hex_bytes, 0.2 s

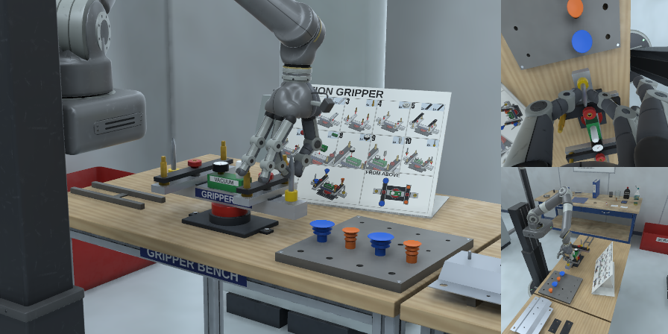R 82 401 1657, -5 100 -4, -80 -7 -60, 6, tips 0 -16 175, 30 94 177, 0 13 177, -30 103 173. Base. Camera 555, 0 24 97, 100 1 0

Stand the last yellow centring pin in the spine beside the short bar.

8017FF8078018017EDF8C80076D8358008008008008C38578007D9823800800800
